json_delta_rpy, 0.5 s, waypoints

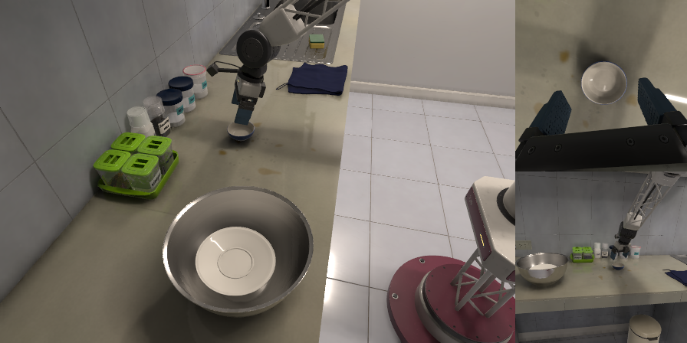R 906 41 95, 29 12 -95, 39 -92 0, 94. Camera 638 800 592, 21 -71 -68, -97 -26 -2

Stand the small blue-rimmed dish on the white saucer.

{"arm": {"position": {"x": 5.8, "y": 2.4, "z": -56.1}}}
